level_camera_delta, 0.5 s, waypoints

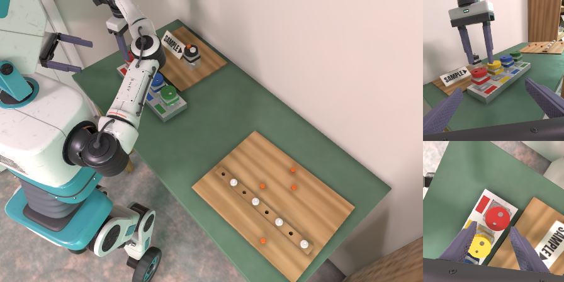R -304 866 962, 0 100 0, 46 0 89, 68. L -489 878 941, 97 21 -10, -10 0 -100, 128. Base. Camera 996, 0 84 54, 100 0 0

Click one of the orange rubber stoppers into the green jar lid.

R584498402499470500491 L500500500500500500500 B500500500
